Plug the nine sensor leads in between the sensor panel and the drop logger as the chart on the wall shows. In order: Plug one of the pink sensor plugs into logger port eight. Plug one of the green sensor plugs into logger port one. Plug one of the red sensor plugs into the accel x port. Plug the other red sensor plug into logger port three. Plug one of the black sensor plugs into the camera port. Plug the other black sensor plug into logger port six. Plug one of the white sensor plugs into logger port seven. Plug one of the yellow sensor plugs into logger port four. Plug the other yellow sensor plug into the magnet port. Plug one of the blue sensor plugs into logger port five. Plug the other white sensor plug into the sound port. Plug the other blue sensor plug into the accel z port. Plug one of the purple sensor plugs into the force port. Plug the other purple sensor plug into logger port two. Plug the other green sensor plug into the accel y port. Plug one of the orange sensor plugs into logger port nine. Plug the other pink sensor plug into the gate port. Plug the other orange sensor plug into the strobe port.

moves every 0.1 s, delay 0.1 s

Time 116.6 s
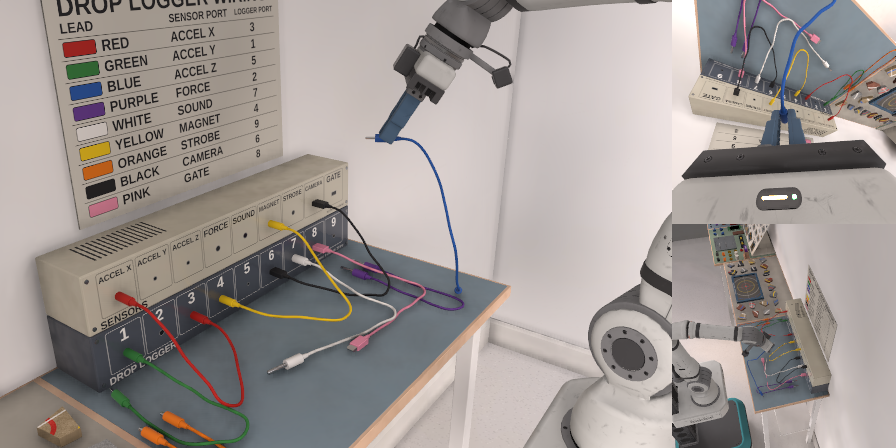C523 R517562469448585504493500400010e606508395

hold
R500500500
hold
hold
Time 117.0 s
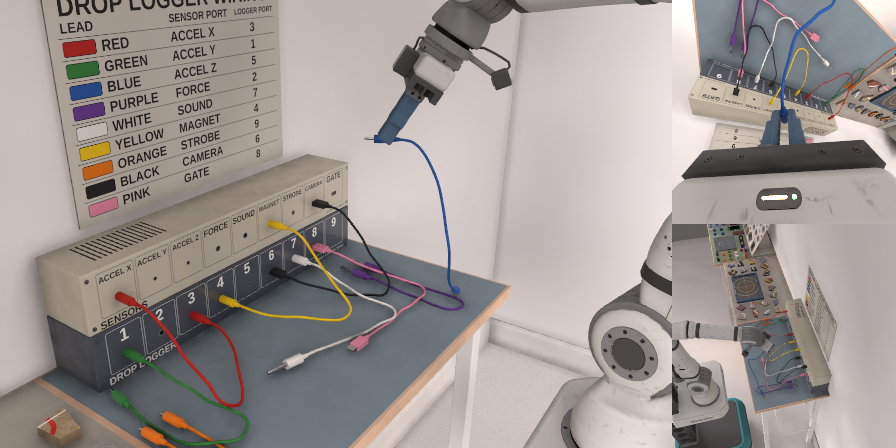C523 R517562469448585504493500400010e606508395

hold
hold
hold
hold
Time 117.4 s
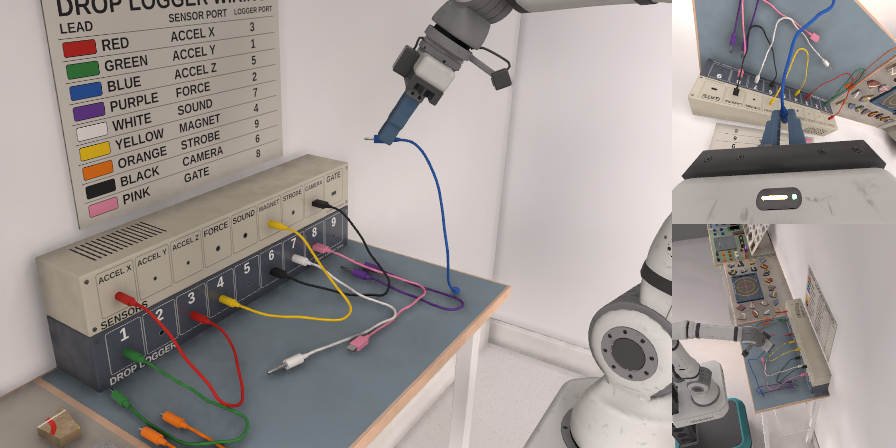C523 R517562469448585504493500400010e606508395

hold
hold
hold
hold
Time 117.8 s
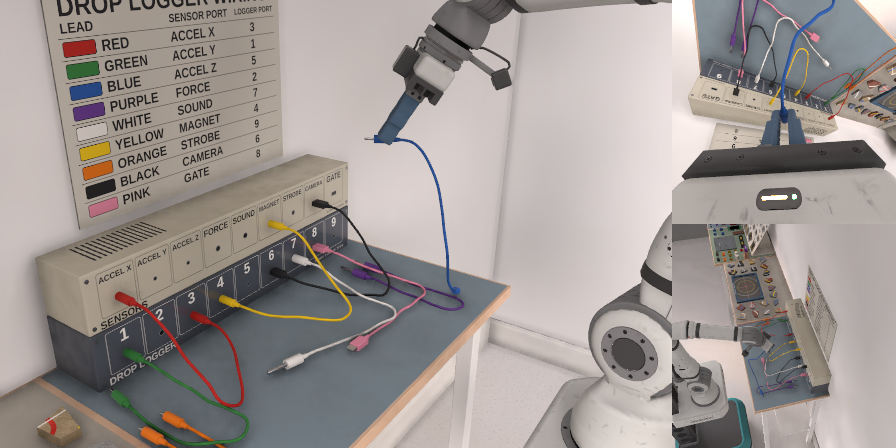C523 R517562469448585504493500400010e606508395

R496506498500503495500
R492514497500507491500
R484524493499512488500
R479532490498515488500
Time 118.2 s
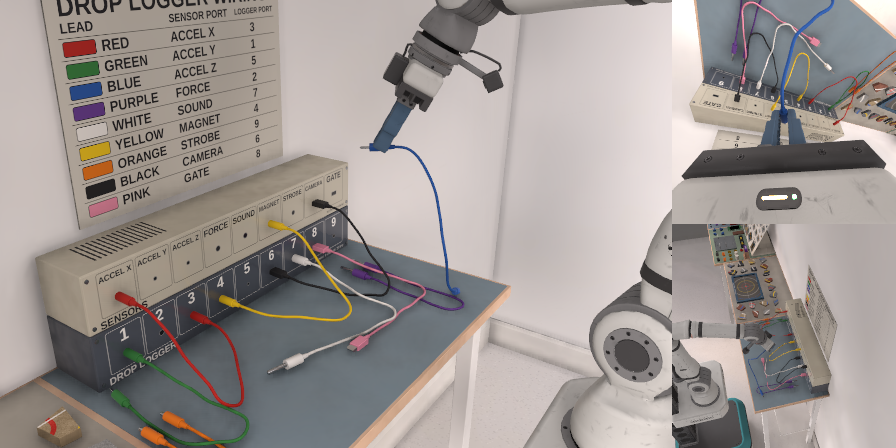C523 R513567467457590508483501401010e605507399

R473539486498516491500
R470543485499515497500
R468544487500514501500
R467545492501513504500
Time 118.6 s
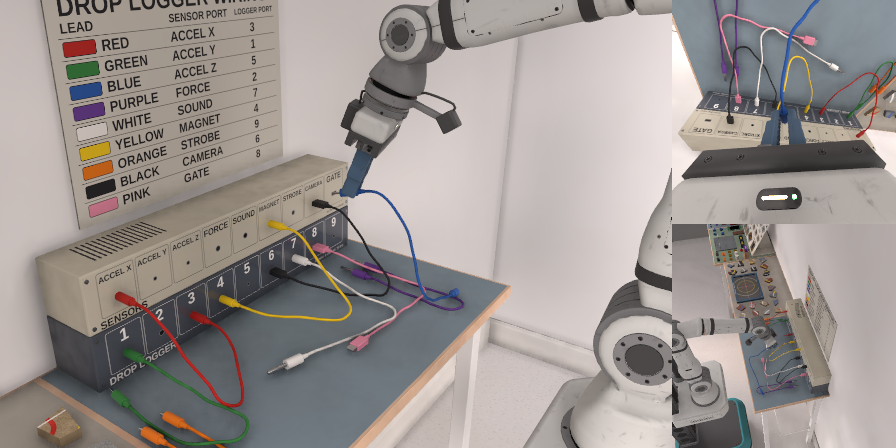C523 R502584462467593514463501407010e598506408

R466545499502512506500
R466545503503511507500
R466545506504510508500
R466545509504509508500
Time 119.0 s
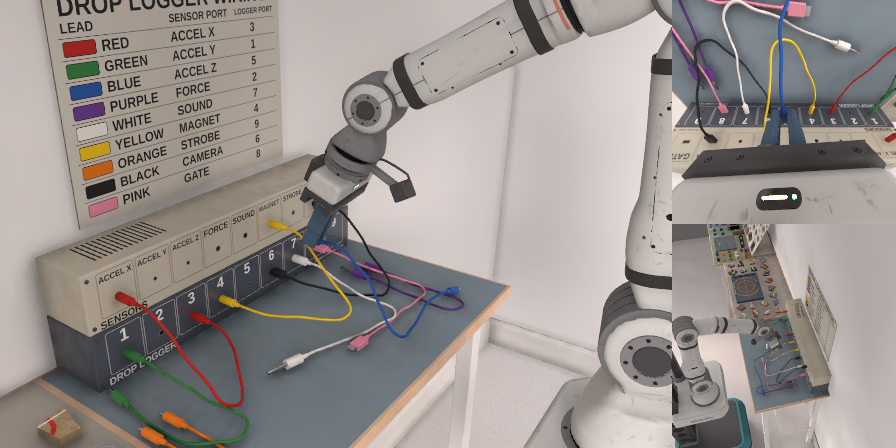C523 R487603463462590524448501414010e584506415

R468542510504508507500
R472538510503506505500
R478532509
R485524509500502502500
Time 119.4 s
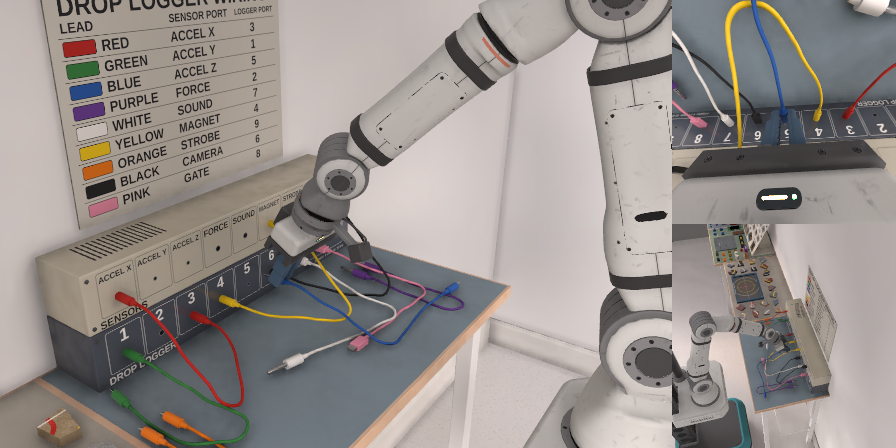C523 R477617466459586531442501419010e570509420

R493512507500501501500
R498504503
hold
hold
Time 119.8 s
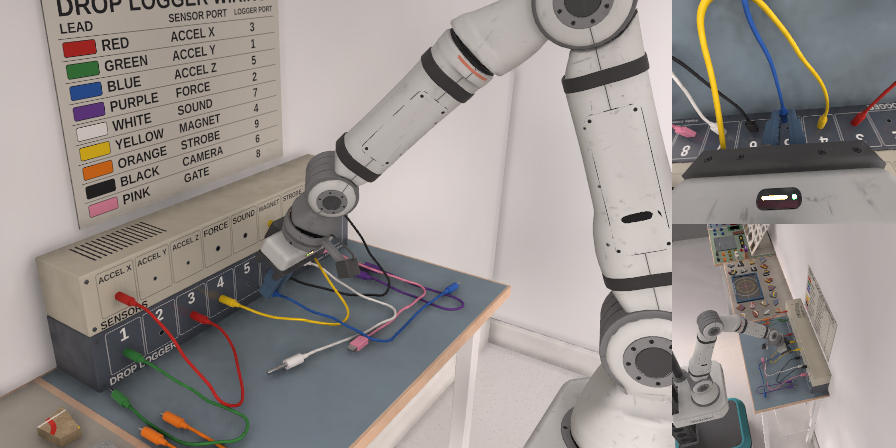C523 R474622468458585531441500419010e563511423

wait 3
R501500501
hold
R501499500
hold
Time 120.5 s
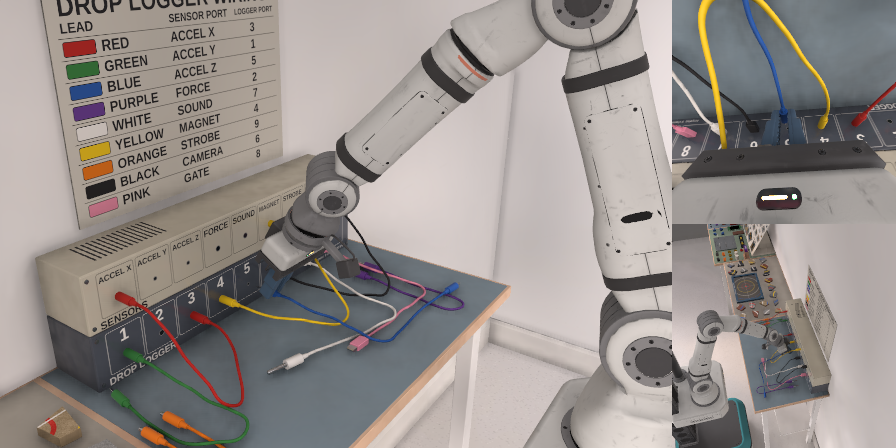C523 R474622468458585531441500419010e563511423

hold
hold
hold
R495500502
R490500504
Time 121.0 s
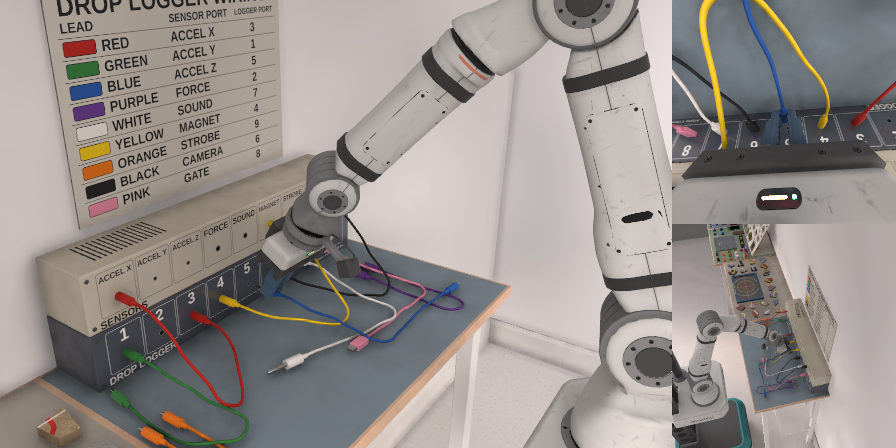C523 R474622468458585531441501419010e564511423

R490500504
R494499503
R497499502
R497500502
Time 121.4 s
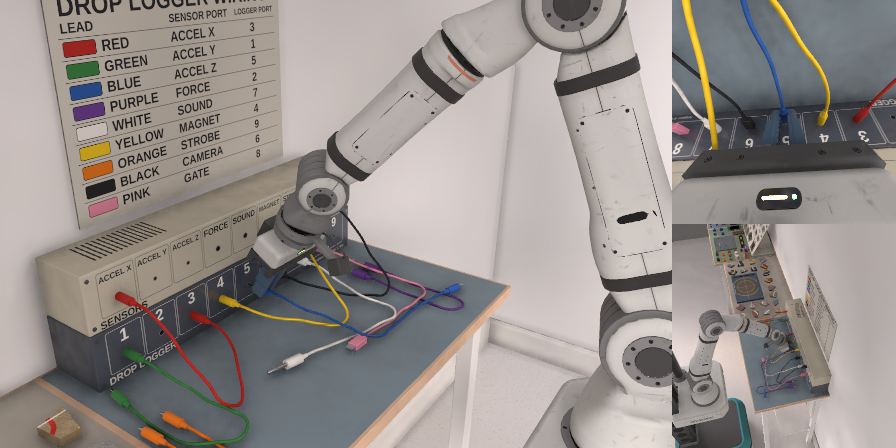C523 R471622470458585531441501419010e561512424

R497500502
R498499502
hold
hold
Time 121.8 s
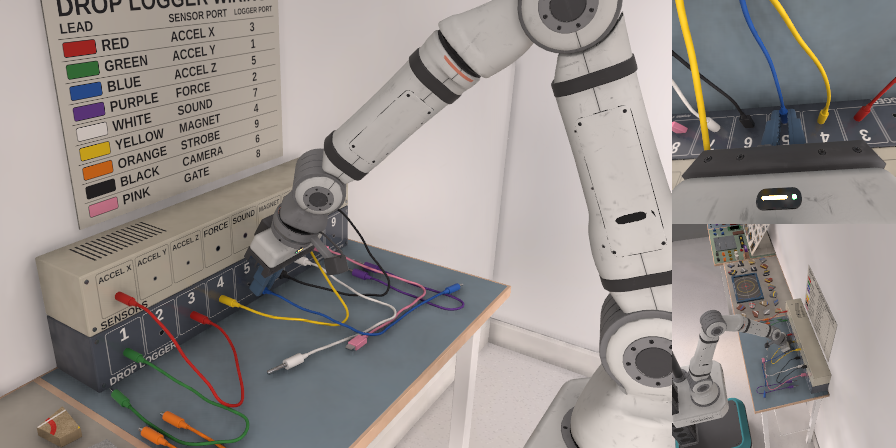C523 R470622470459586531441501419010e560512425

hold
R496500503
R492500506
R490500507
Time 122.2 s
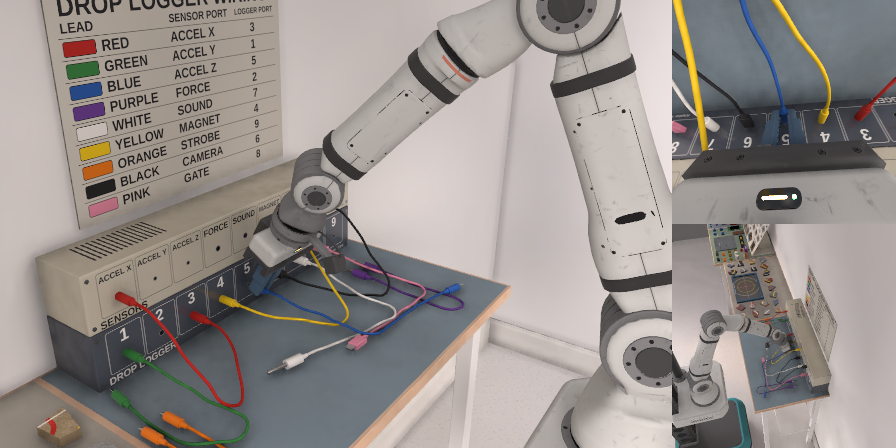C523 R469622471459586531441501419010e560512425

R490500507
R490500507
R494500504
R498500502
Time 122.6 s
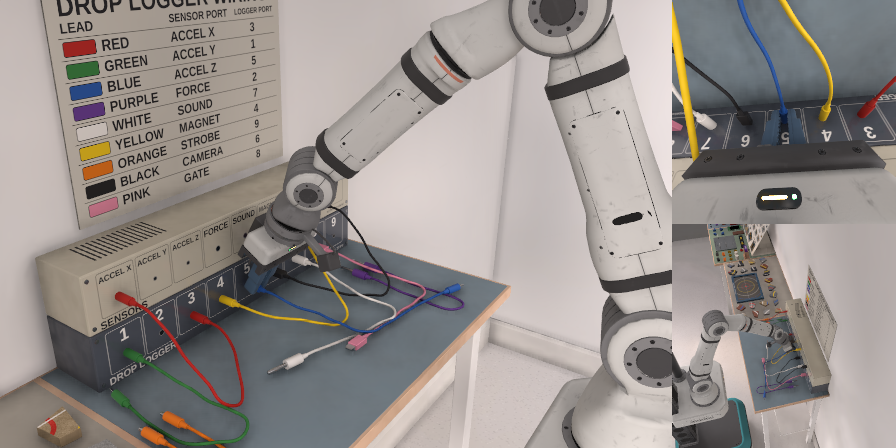C523 R468622472460586531440501420010e558513426

R501500500
R502500499
hold
hold
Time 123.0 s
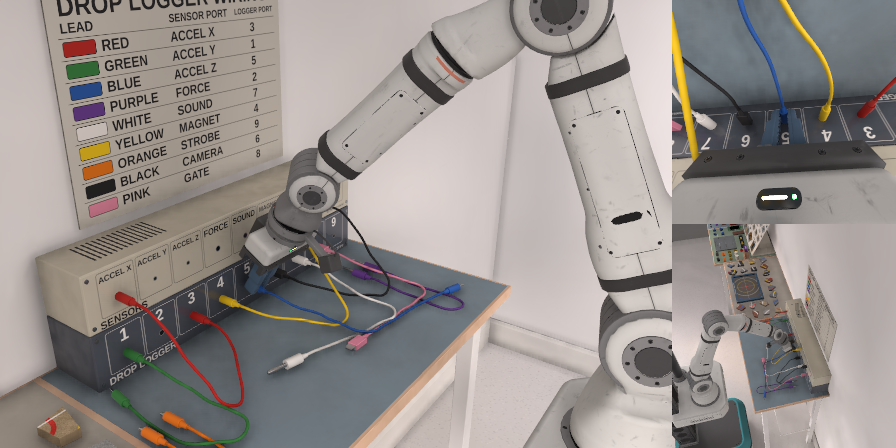C523 R468622472458585531441500419010e559513426

R501500500500500500514
R500500500500500500513
hold
hold
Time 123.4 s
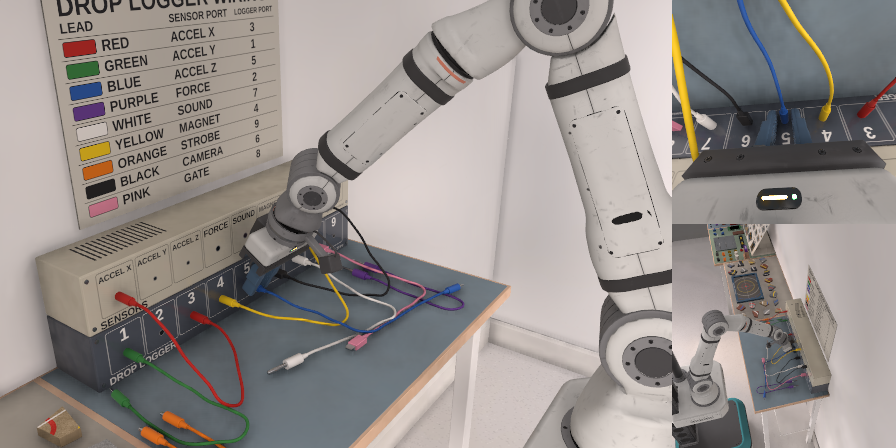C523 R468622472458585531441501419023e559513426

R500499500
hold
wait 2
R503489498500500500505
R507475495
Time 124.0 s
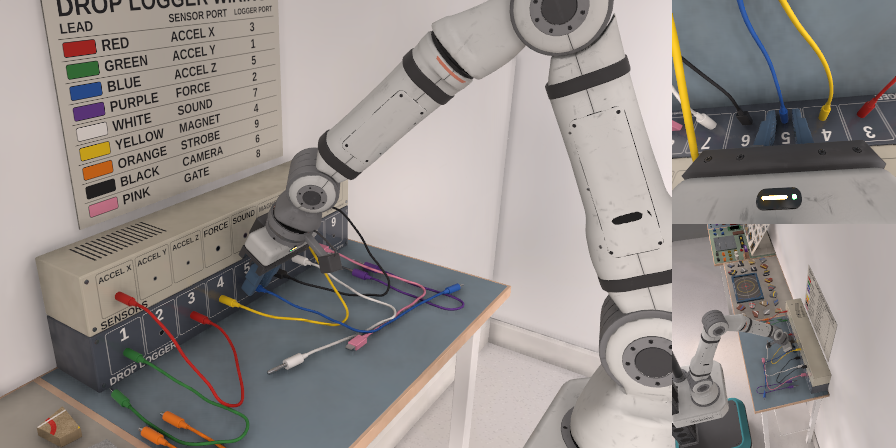C523 R468621472459585531441501419023e560513425

R513457491
R516447488
R517441487500500500497
R517442487500498500500
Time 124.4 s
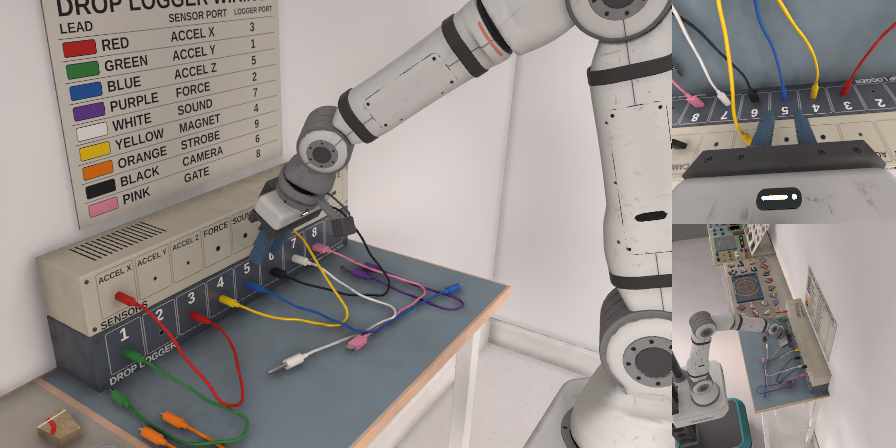C523 R474601467458585531441500419028e575508418

R514453485500493499500
R511466484499487498500
R507481481499478498500
R506492479499471498500
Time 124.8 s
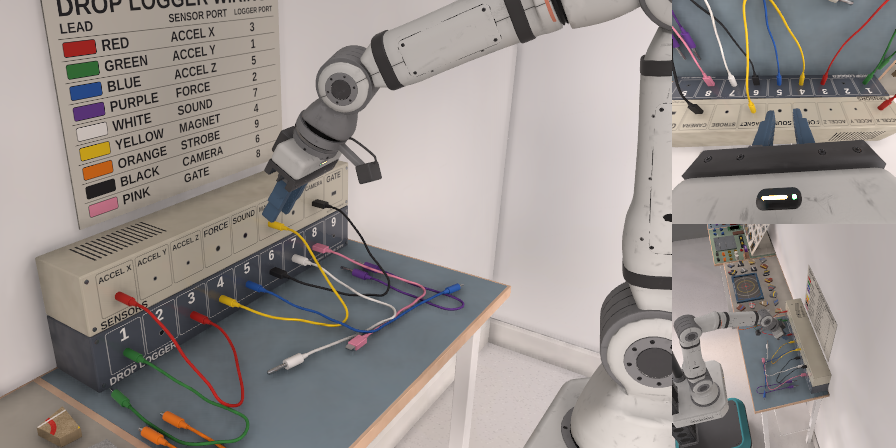C523 R479585460455586523456501410025e587506414

R505500477499466497500
R504502476499464497500
R504503476499463497500
R506502476500463497500
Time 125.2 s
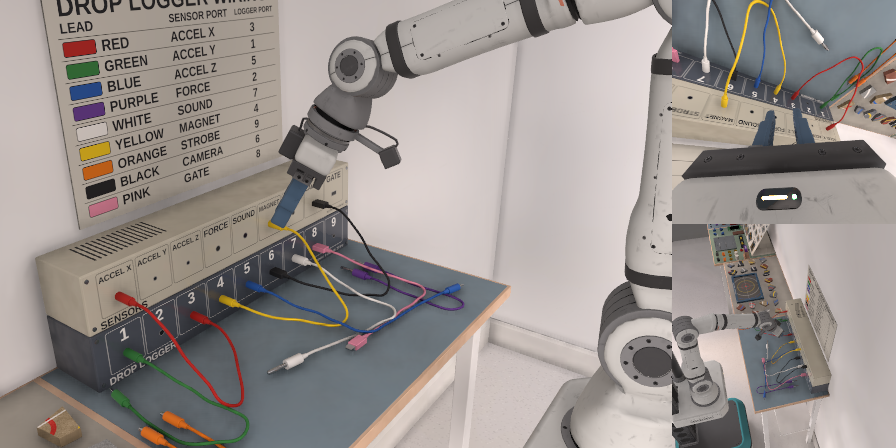C523 R480586452452588502497500400025e588506413

R507503476501463497500
R507504477501464497500
R506511479501468497500
R505520482501474498500
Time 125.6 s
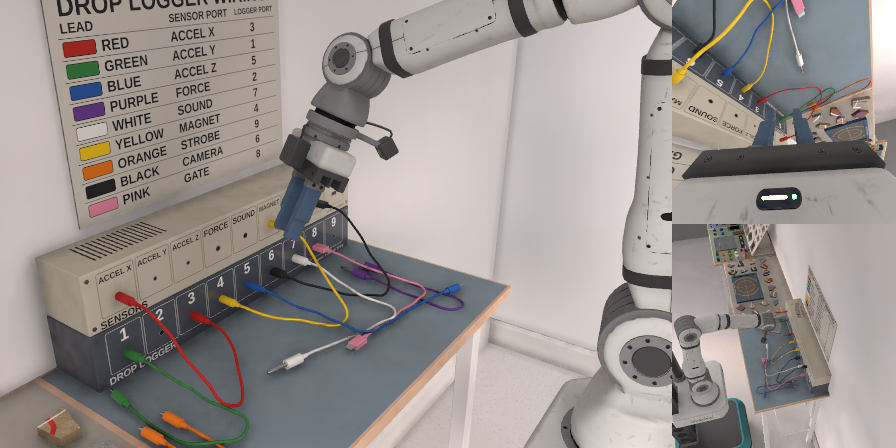C523 R483587442461590480547500412025e586506415

R505533484500482499500
R505545486500488499500
R504554488500493500500
R503556489500496500500
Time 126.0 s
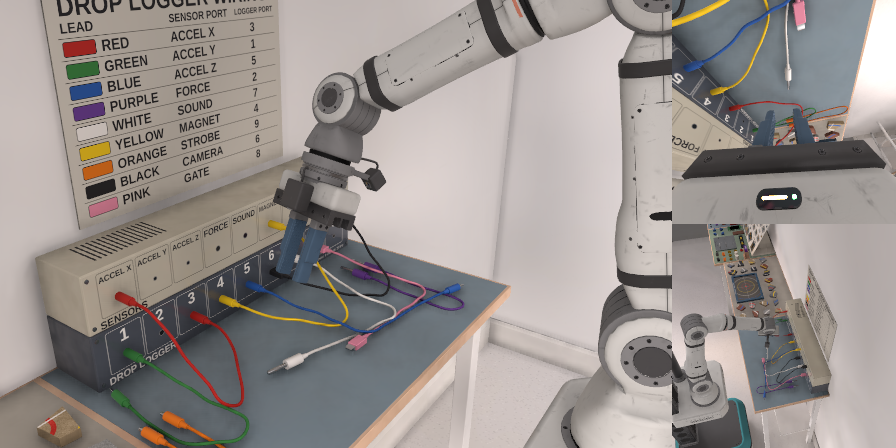C523 R485602436469591472567500426025e579507417

R503546492500498500500
R502532494
R502516497
hold
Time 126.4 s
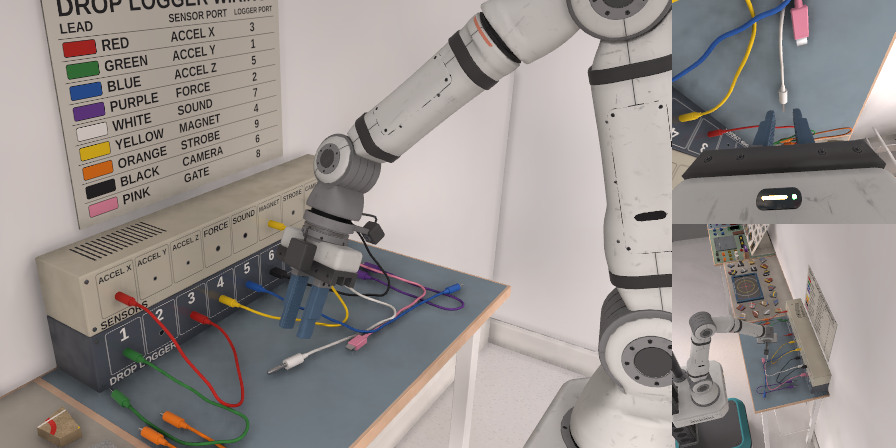C523 R486620433469591471569500427025e570509421

R500500500
hold
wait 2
R499506500500503500500
R498513500500506500500
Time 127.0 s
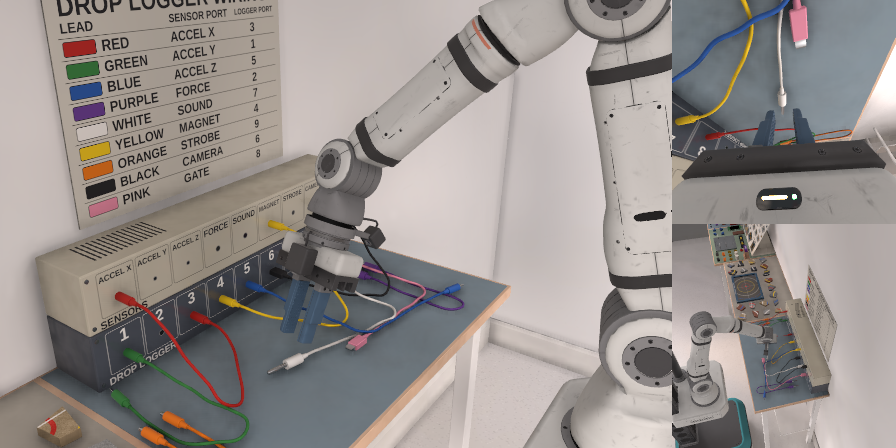C523 R486620433469591471568500426025e570509421

R498519500500506500500
R499520500500505500500
R500518500
R500514500
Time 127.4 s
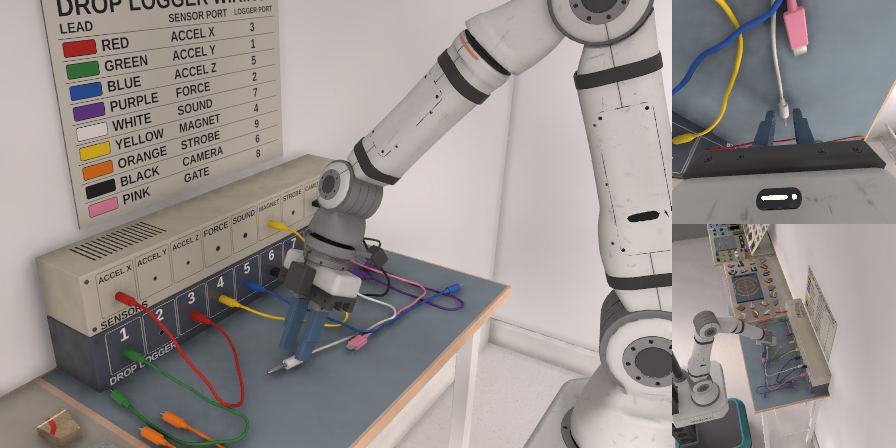C523 R485628433467591474562500422025e566510422

R500508500
hold
R500501500500500500475
hold
hold
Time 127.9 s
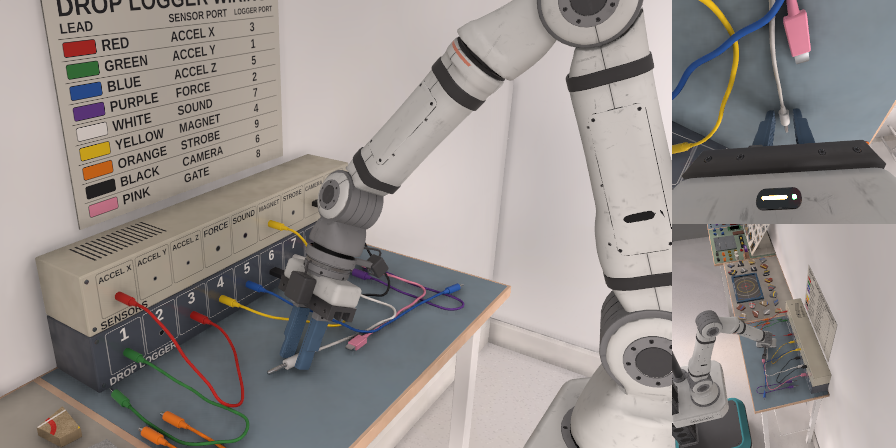C523 R485630433467590474562500422025e564511423

hold
hold
hold
hold
